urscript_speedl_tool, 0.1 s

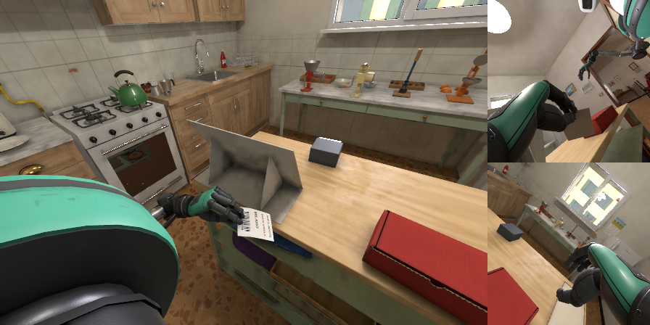R 472 177 134, 16 88 44, 31 -47 83, 49, tips 15 14 124, 21 79 126, 4 79 125, -13 80 122, -27 82 109. L -37 391 298, 89 37 -24, -36 93 10, 0, tips 15 -42 124, 24 -52 125, 6 -54 125, -10 -42 56, -22 -42 51. Base. Head 41 32. Camera 1351, -3 59 81, 100 6 0

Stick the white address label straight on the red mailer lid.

speedl(in_tool([0.000, 0.000, 0.000, 0.00, 0.00, 0.00]), a=5) # right
rq_move(124) # right
set_thumb([0.000, 0.000, 0.000]) # right
set_index([0.000, 0.000, 0.000]) # right
set_middle([0.000, 0.000, 0.000]) # right
set_ring([0.000, 0.000, 0.000]) # right
set_little([0.000, 0.000, 0.000]) # right
speedl(in_tool([0.000, 0.000, 0.000, 0.00, 0.00, 0.00]), a=5) # left
rq_move(254) # left
set_thumb([0.000, 0.000, 0.000]) # left
set_index([0.000, 0.000, 0.000]) # left
set_middle([0.000, 0.000, 0.000]) # left
set_ring([0.000, 0.000, 0.000]) # left
set_little([0.000, 0.000, 0.000]) # left
set_base([0.015, -0.260, -0.03])
set_head([0.00, 0.00])
